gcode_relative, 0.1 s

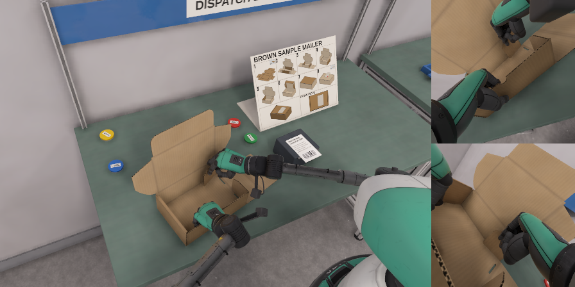R 582 -36 944, 44 27 -86, 65 56 51, 0, tips 21 44 81, 17 51 125, 6 43 74, -10 41 66, -22 39 60. L 437 59 913, 11 -1 -99, -99 5 -11, 0, tips 15 -41 123, 20 -53 126, 4 -52 124, -12 -50 122, -28 -49 109. Base. Camera 53 371 1834, 53 -41 -74, -55 -83 7

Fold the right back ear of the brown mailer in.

T1 G91 G1 X-4.4 Y-3.6 Z6.3 A0.2 B0.7 C1.3 S0.0
T1 M100 (index) 0.0 -0.7 -0.9
